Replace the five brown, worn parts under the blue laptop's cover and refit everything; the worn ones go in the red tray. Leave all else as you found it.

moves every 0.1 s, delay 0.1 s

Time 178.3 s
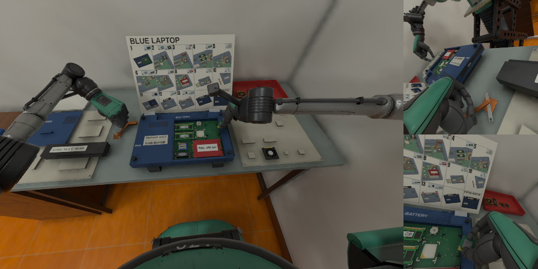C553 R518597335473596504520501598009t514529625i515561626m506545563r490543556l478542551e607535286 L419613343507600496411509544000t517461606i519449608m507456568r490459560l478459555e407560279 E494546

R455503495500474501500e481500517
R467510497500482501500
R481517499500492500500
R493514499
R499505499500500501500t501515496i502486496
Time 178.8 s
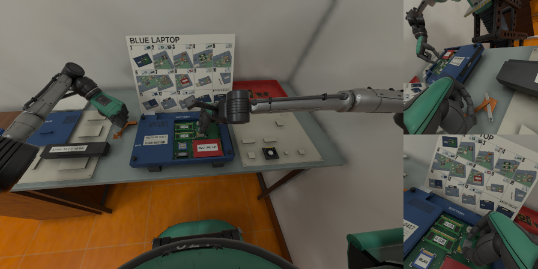C553 R503602333472596496493502600009t514529625i515561626m506545563r490543556l478542551e599537292 L420613343507600496411509544000t517461606i519449608m507456568r490459560l478459555e407560279 E494546

Rt501510497i501490497
Rt501509498i501492498 Lt501499499
R500500500m500499501r500500501l501499501
R500505500500501501500m500499502r500499501
R500510500501503502500
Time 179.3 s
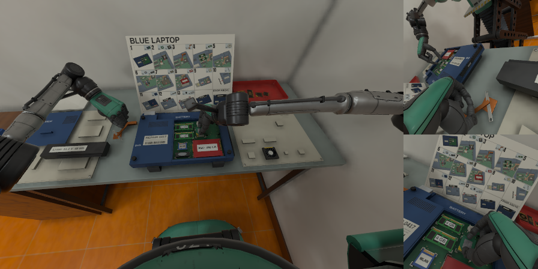C553 R503603334471596496493502600009t514529625i515561626m506545564r490543557l478541552e600537292 L420613343507600496411509544000t518461605i519449607m507456568r490459560l478459555e407560279 E494546

R500511500
R500508500
R500507500
R500508500t501509498i501491497r500500501l500500501
R500511500t501511497i502490497r500501500
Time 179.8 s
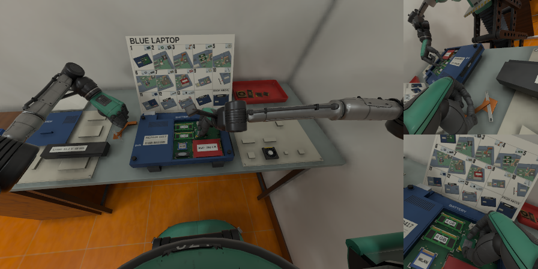C553 R503606334470595499495500600008t515529625i515561626m506544565r490542557l479541552e599540293 L419613343507600496411508544000t518461605i519449607m507456568r490459560l478459555e407560280 E494546

R500514500t501512497i502488496m500500499r500501499l500501500
R500514499t501514496i502487496l500501499
R500512499t501516495i502486495
R499507499t501517495i502485495m500501499l500500499
R499502499e499497501
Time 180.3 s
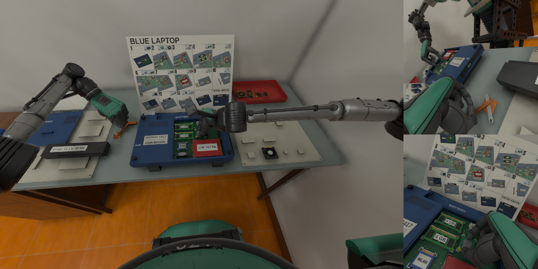C553 R503607334470595499496500600009t515528625i516560626m506545564r490543557l478542551e599540293 L420613343507600496411508544000t518461605i519449607m507456568r490459560l478459555e407560280 E494546

R500500499t501513496i502489496m500500501r500499501l501499501e499496501
Rt501505499i501498499m500499505r500498503l501497503
Rt501499500i500506500m500499507r500498505l501498507
Rt500498500i499507500m500499505l500499504
Ri499507500m500500502l500500503
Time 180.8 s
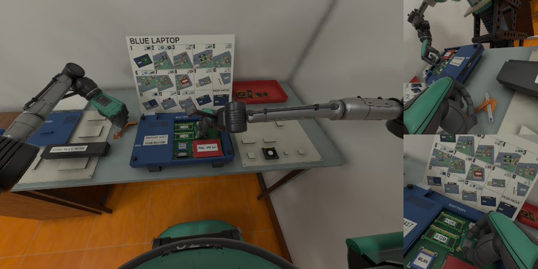C553 R503607334470595498496501600010t515529624i516564625m506544569r490541561l479539557e599539292 L420613343507600496411509544000t518461605i519449607m507456568r490459560l478459555e407560279 E494546

Rt500497500i499505500m500500502r500500502l500500502 Lt500498500
Rt500497500i500501500m500500502r500500502
Rm500500502r500500502
Rt500497500i500499500m500500502r500500502l501500502
Rm500500502r500500502
Rt500498501m500500502r500500502
Rm500500502
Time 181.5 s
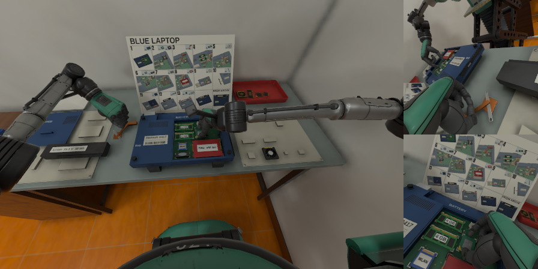C553 R503607334470595498496501600015t515526625i515568626m506543573r490541566l479539560e599539292 L419613343507600496411509544000t517461606i519449608m507456568r490459560l478459555e407560279 E494546

Rr500499501
R500494500
R500487500
R505478498t500501500
R512474496t500499500i500502500
R527481493t500496500i500505500
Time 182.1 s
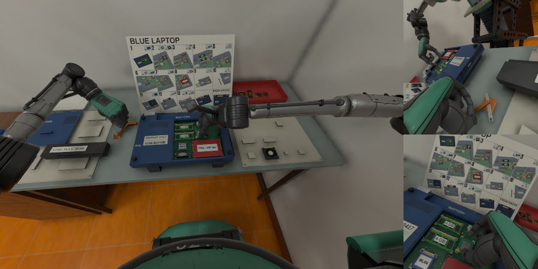C553 R504600333470595498496501600015t515525625i515567626m506543574r490540566l479539560e603536290 L420614343507600496411509544000t517461606i519449608m507456568r490459560l478459555e407559279 E494546

R540493490500499499500e534492468 Lt500499499
R547499488e536494460
R548501487500499499500e533498455
R548502488500499498500e531499451
R548502488
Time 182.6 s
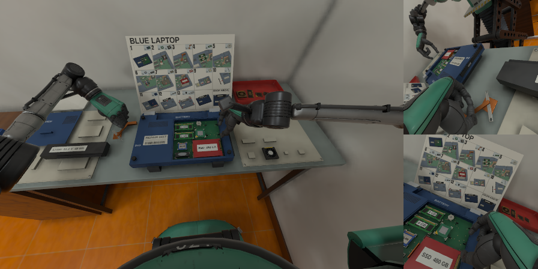C553 R526597327471596498494500600022t515521625i515572626m506544574r490540566l479539560e620534268 L419613343507600496411509544000t517461606i519449607m507456568r490459560l478459555e407559279 E494546

R547502488
R548502488500499499500
R548502488500499498500
R548502488
R547503489500500499500e503500449
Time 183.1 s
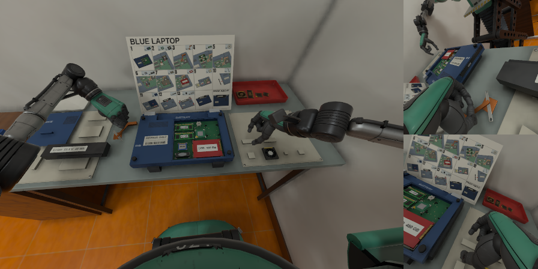C553 R552599320474596498493501600022t515521625i515572626m506544574r490540566l479539560e629533238 L419614343507600496411509544000t517461606i519449607m507456568r490459560l478459555e407559279 E494546

R544505490500499498500e499499457
R529512493e498500477
R513519497
R503515499
hold
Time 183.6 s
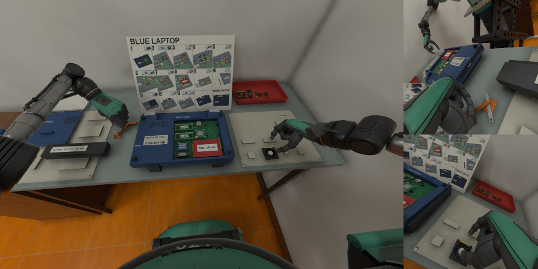C553 R568605316475597497492501600022t515521625i515572626m506544574r490540566l479539560e628533227 L419613343507600496411509544000t517461606i519449607m507456568r490459560l478459555e407560279 E494546

hold
hold
R499510497499500500500
R499520494
R499519495
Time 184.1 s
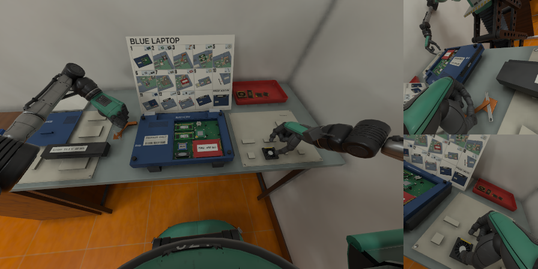C553 R568609315475597496492502600022t515521625i515572626m506544574r490540566l479539560e628533228 L419613343507600496411509544000t517461606i519449607m507456568r490459560l478459555e407560279 E494546

R500513497
R500507499
Lt500498499
Rt500500499
Rt500506499i500497500
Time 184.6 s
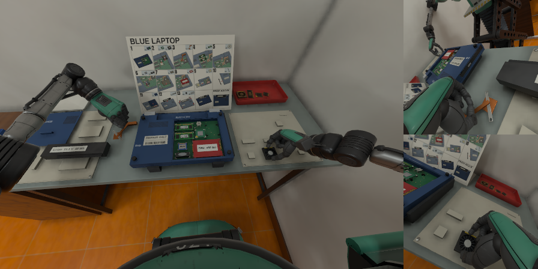C553 R568613314475597496492502600022t515521624i515572625m506544574r490540566l479539560e629533229 L419613343507600496411509544000t517461605i519449607m507456568r490459560l478459555e407560279 E494546

Rt500507500i500495500
Rt500505500 Lt501498500
Rt500505500i500494500
Rt500506500i500494500
Rt500501500i500496500
Rt500507498i500493498m500500499r500500499l500500499
Rt501513496i502487496m500500497r500500497l500500497
Rt501518495i502482495
Rm500500497r500500497
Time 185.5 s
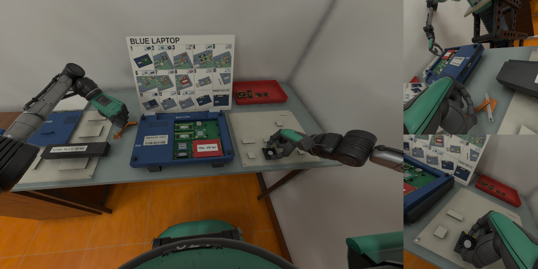C553 R568612314475597497492501600017t515524625i515569626m507544572r490540564l479539558e629533229 L420614343507600496411509544000t518461606i519449608m507456568r490459560l478459555e407560279 E494546

R500501499m500500497r500500497l501500497 Lt500499499
R500497499m500500497
R501493499m500500497r500500497
R500487500t501516496i502485496m500500497r500500497l500500498
R500485500t501511497i502490497m500500497l500500498
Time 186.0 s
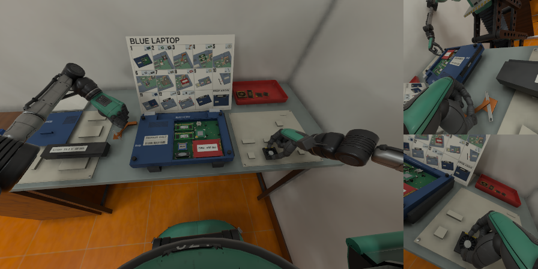C553 R568610314475597496492502600017t515524625i515569626m507544568r490540560l479539554e628533227 L419613343507600496411509544000t517461606i519449608m507456568r490459560l478459555e407559279 E494546

R500490500t500509498i501491498m500500497r500501498l500501498
R500496500
Rm500501498
Rt501509498i501491498m500501499r499502499l500501499
R498498501
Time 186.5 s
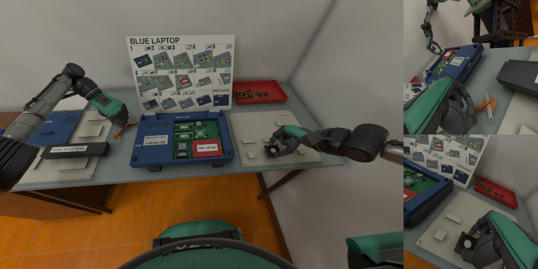C553 R568607314475597496492502600018t515524625i515569626m507545564r490541558l479540552e628532226 L419613343507600496411509544000t517461606i519449608m507456568r490459560l478459555e407559279 E494546

R486493506
R473487512500500501500
R462482516
R456480518500500502500
R452481520
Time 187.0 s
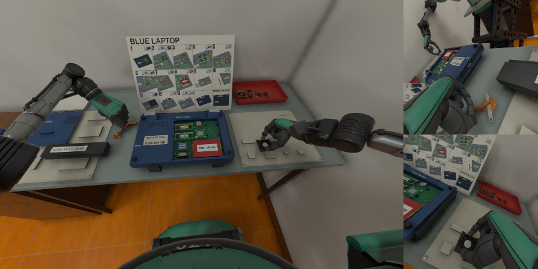C553 R552600321473596496492502600018t515524625i515569626m507545564r490542557l478541552e628533242 L419613343507600496411508544000t517461606i519449608m507456568r490459560l478459555e407559279 E494546

R452484520500500502500
R451491521e482497559
R450499521500500502500e474497560
R449502522501500502500t501510498e470499556
R452504520501500502500t501512497i502489497e469502548
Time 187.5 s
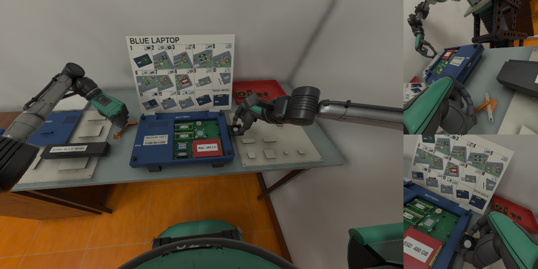C553 R528596332471596496492502600018t515524625i515569626m507545564r490542557l478541552e617533273 L419613343507600496411508544000t517461606i519449608m507456568r490459560l478459555e407559279 E494546

R463510515t501513497i502487497m500500499r500501499e473505536
R477515510500500501500t501515496i502486496l500501499
R490512504t501516496i502484496
R498504501t501518495i502482495
Rt501516496i502485496
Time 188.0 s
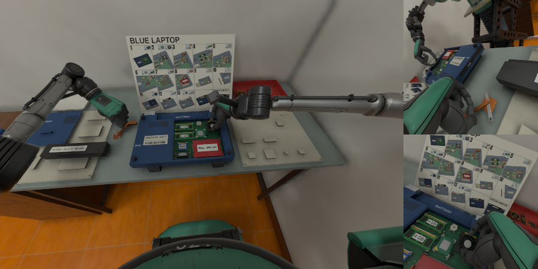C553 R514601338469595496492501600018t515524625i515569626m507545563r490543556l478542551e608535285 L419613343507600496411509544000t517461606i519449608m507456568r490459560l478459555e407559279 E494546

Rt501511498i501490498
R500501499t500509498i501491498
R501506499501500501500m500500501
R502511499501500502500r500500501l500499501 Lt500498499
R501511499t501509498
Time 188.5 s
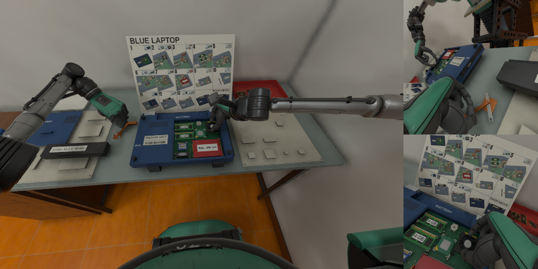C553 R515603338468595497492500600018t515524625i515569626m507545563r490543556l478542551e609536284 L420613343507600496411509544000t517461606i519449608m507456568r490459560l478459555e407560279 E494546

R500509500
R500508500t501510498i501490498l501500500
R500509500
R500512500t500512498i501489498r500500499
R500515499t501514497i502488497m500500499
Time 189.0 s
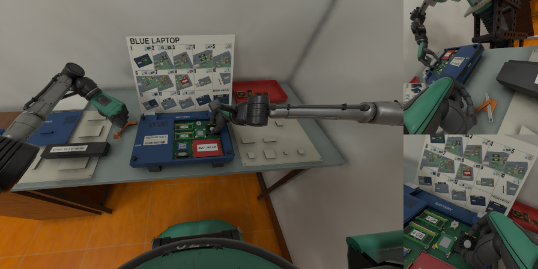C553 R515606339467594498492499600018t516523625i515569626m507545564r490543557l478541552e609538285 L419613344507600496411508544000t517461606i519449608m507456568r490459560l478459555e407560280 E494546

Rt501516497i502486497l500500499
R500513500t500517496i502485496
R500508500t500519495i502483495
R500503499
R500501499t500514497i501488497m500500502r500500502l500499501
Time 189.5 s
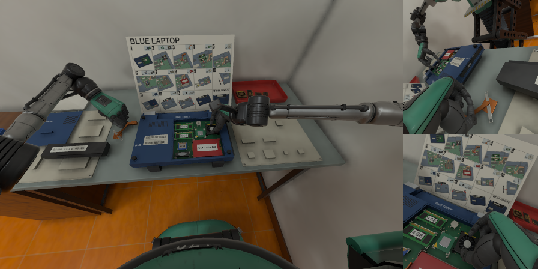C553 R515606338467594498492499600018t516524625i515569626m507545563r490543556l478541551e609538284 L420613343507600496411509544000t517461606i519449608m507456568r490459560l478459555e407560280 E494546

Rt499505499i500497499m500499507r500497504l501498506
Rt499498500i500503500r500497507l501498505
Ri500504500m500500506r500498507
Rt499497500i500504500m500500502r500500505l500500502
Rt499496500m500500502r500501503l500500502
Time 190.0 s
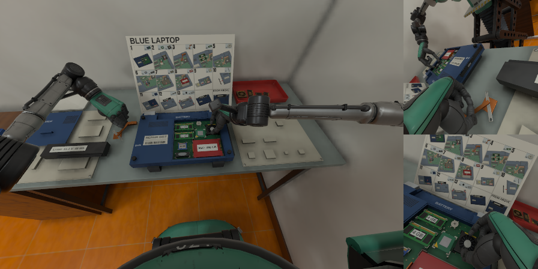C553 R515606338467595498492500600019t516524624i515572625m507544571r490540564l479539556e609538284 L420613343507600496411509544000t517461606i519449608m507456568r490459560l478459555e407560279 E494546

Rt499496500i500501500m499500504
Rt499496500l500500502
Ri500499500m500500502
Rt498496500
hold
Rt498496501
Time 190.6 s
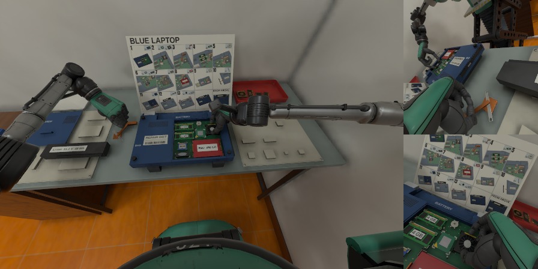C553 R515606338467595498492500600022t515521624i515573625m507544574r490540566l478539559e609538284 L420613343507600496411509544000t517461606i519449608m507456568r490459560l478459555e407559279 E494546

Rt498496501 L500499500
L500494500t500501500i500498500m499500501r500500501l501501501
L500489500t500506501i499491500m499501503r500501503l500500502
L499491500t500510502i498487500m500500505r500502504l500500502
Rt499499500 Lm500500505l500500502
Rt499500500 Lm500500502r500500502l500500502
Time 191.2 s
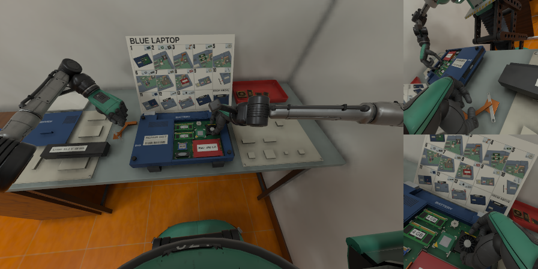C553 R515606338468595498492500600024t515519625i515573625m507544574r490540566l478539559e609538284 L419610343507600496411509544008t517470607i518437608m506456573r490461564l478460557e406559279 E494546

Rt499501500i500499500 Lt501502499m500500502r500500502
Lt500500499m500500501l500500501
Rt500502500 Lt500500499r500500501
L500501499501500500500
Ri500498500 L500507498503498500500l501501501
Rt500502500 L499514497504496501500
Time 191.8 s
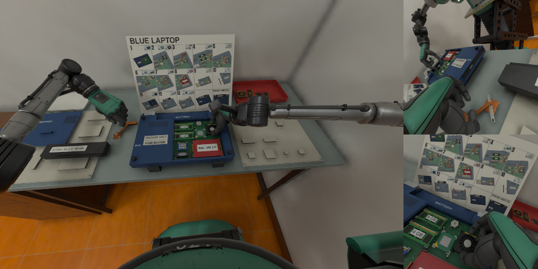C553 R515606338467595498492500600024t515519625i515573626m507544574r490540566l478539559e609538284 L419611343507600498410508543009t517470606i518436608m506457574r490460566l478460559e405560277 E494546

Rt500503499 L499518496505495501500
L498517496505495501500
L499513498503496500500
L500509500
Rt500503500 L500505500
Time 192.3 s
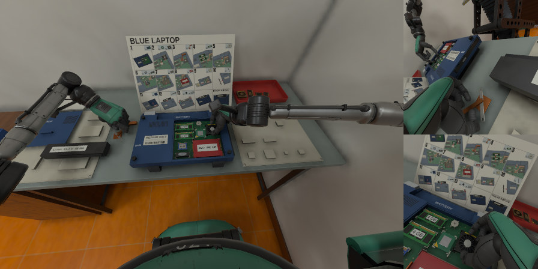C553 R515606338468595498492500600022t515521624i515573626m507544574r490540566l478539559e609538284 L419619342506600504407504537009t517470606i518436608m506457574r490460566l479461560e401565272 E494546

Ri499498499
hold
Lt500497500i500503500
Lt500495500i501505500
Ri500499500
Li501505500
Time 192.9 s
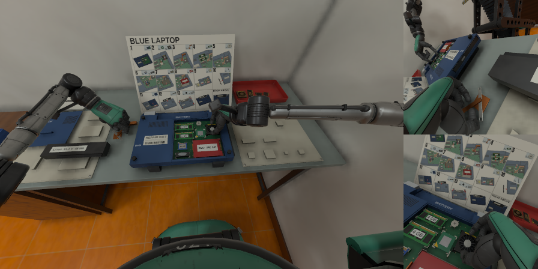C553 R515606338468595498492500600022t515521624i514572625m507544574r490540566l478539559e609538284 L419620342506600504407504537003t518466606i518440608m506457574r490460566l479461560e401565272 E494546

Li500505500
Lt500499500i500505500
Lt500498500i500505500
Ri501499500 Lt500497500i501505500
Lt500499500i500501500
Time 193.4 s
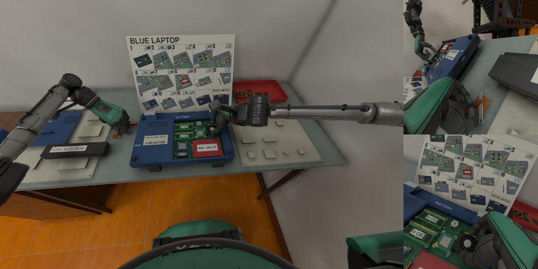C553 R515606338468595498492500600021t515521624i515572625m507544574r490540566l478539559e609538284 L419619342506600504407504537000t517465607i519445609m506457574r490460566l479461560e401565272 E494546

Lt500499499i500502498m500500499
L500501500t501497497i501504496m500500497r500500497l500500497
Li501504497
Ri500500501 Lt501496498i501505498m500500497r500500497l501500497
Lt500495498i501505498m500500497r500500497l501499498
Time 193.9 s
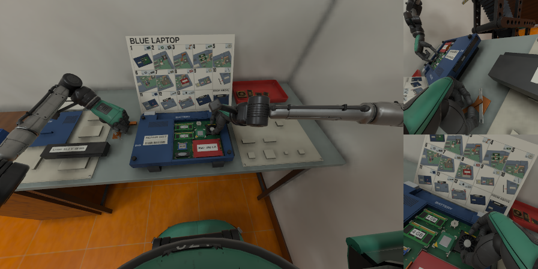C553 R515606338468595498492500600021t515521624i515572626m507544574r490540566l478539559e609538284 L419620342506600504407504537000t518465606i519446608m506456571r490460563l479461557e401565272 E494546

L500499500m500500497r500500497l501499498
Rt499502500 L500496500m500500497l500500498
L500492500m500500497r500500497l500500498
Ri499501500 L500487500
L500485500m500500497r500499497l500499498
